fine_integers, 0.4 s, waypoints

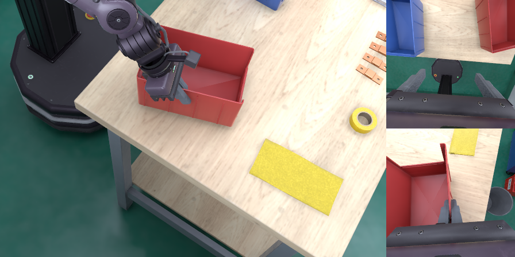R 633 -287 100, 46 19 -87, 34 -94 -2, 3. L 444 -23 286, 0 0 -100, 0 -100 0, 110. Camera 852 -764 1030, -16 41 -90, 84 54 10
63281,-28662,9987,-28877,-4998,-7673,286,44405,-2300,28616,-31394,1,42,11000

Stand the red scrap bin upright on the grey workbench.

63236,-28610,12826,-28827,-4934,-7581,27,44345,-2287,28604,-31406,2,13,11000
